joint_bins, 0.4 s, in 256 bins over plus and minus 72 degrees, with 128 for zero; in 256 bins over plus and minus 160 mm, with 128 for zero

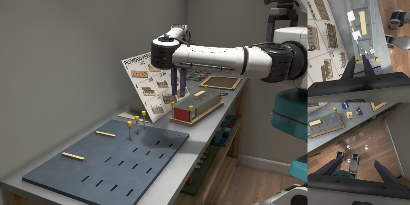R joints 112 40 -68 111 -59 115 -98, 336 -163 295, 0 0 -100, 0 -100 0, 128. L joints 98 55 -89 100 -85 96 -21, 468 285 124, 1 0 -100, -92 -40 -1, 29. Torso joints 255. Base. Camera -464 907 483, 83 -45 -34, -48 -88 -2

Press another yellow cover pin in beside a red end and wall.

128 128 128 128 128 128 128 255 127 149 130 127 125 131 105 57 128 128 128 128
